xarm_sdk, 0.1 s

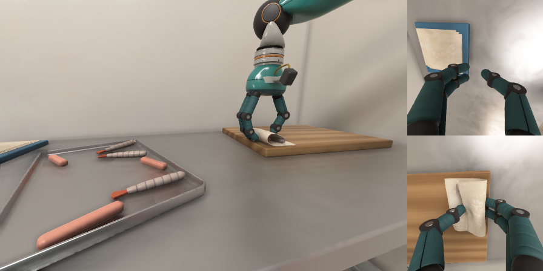R 492 -272 887, 0 1 -100, 9 100 1, 34, tips 0 -26 145, 12 24 147, -12 25 147. L 495 323 938, 24 0 -97, -97 1 -24, 21, tips 0 20 145, 12 -18 147, -12 -18 147. Base. Head -18 12. Camera 184 -28 960, 93 -30 -21, -31 -95 0
right.set_servo_cartesian([491.5, -271.8, 886.8, 179.4, 0.0, 174.6])
right.set_gripper_position(227)
right.move_thumb(0.0, -26.4, 145.4)
right.move_index(11.5, 23.9, 146.7)
right.move_middle(-11.5, 24.9, 146.9)
left.set_servo_cartesian([494.8, 322.9, 938.2, -166.0, 0.2, -90.5])
left.set_gripper_position(141)
left.move_thumb(0.0, 19.6, 145.3)
left.move_index(11.5, -18.4, 146.5)
left.move_middle(-11.5, -18.4, 146.7)
base.move(0.0, 0.0, 0.0)
head.move(-17.9, 12.0)

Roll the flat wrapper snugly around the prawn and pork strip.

right.set_servo_cartesian([491.1, -274.0, 883.7, 179.5, -0.2, 174.4])
right.set_gripper_position(246)
right.move_thumb(0.0, -29.5, 146.4)
right.move_index(11.5, 23.9, 147.3)
right.move_middle(-11.5, 23.8, 146.9)
left.set_servo_cartesian([495.1, 322.5, 938.3, -166.0, 0.2, -90.5])
left.move_thumb(0.0, 19.8, 145.3)
left.move_index(11.5, -18.0, 146.1)
left.move_middle(-11.5, -18.4, 147.0)
base.move(0.1, -0.1, 0.0)
